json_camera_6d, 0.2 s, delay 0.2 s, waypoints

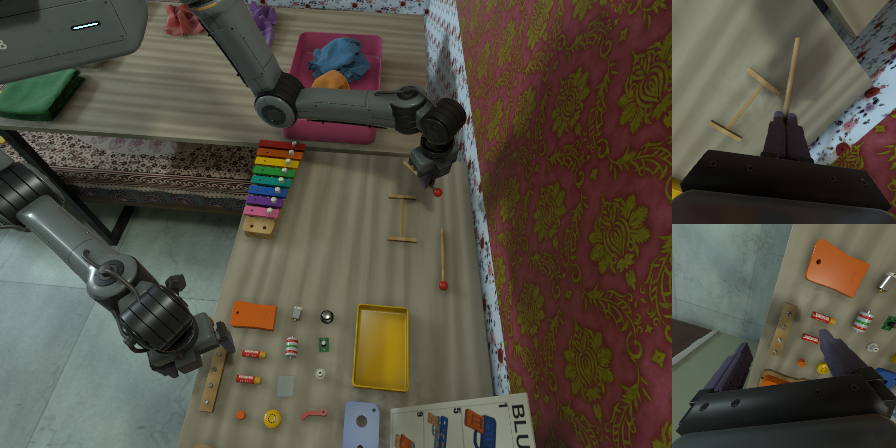R -244 240 696, 0 55 84, 91 -34 22, 94. L 221 -107 930, 7 44 89, 90 -41 13, 6. Base. Camera 1618, 0 -55 -84
{"right": {"position": [-0.244, 0.240, 0.696], "rotation": [-0.407, -0.763, 0.503, 0.914, -0.342, 0.220], "gripper": 0.094}, "left": {"position": [0.221, -0.107, 0.930], "rotation": [-0.422, -0.800, 0.426, 0.904, -0.406, 0.133], "gripper": 0.006}, "base": [0.000, 0.000, 0.000]}

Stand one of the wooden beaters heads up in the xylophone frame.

{"right": {"position": [-0.244, 0.240, 0.695], "rotation": [-0.407, -0.763, 0.503, 0.914, -0.342, 0.220], "gripper": 0.094}, "left": {"position": [0.211, -0.106, 0.912], "rotation": [-0.620, -0.626, 0.473, 0.776, -0.581, 0.246], "gripper": 0.000}, "base": [0.000, 0.000, 0.000]}
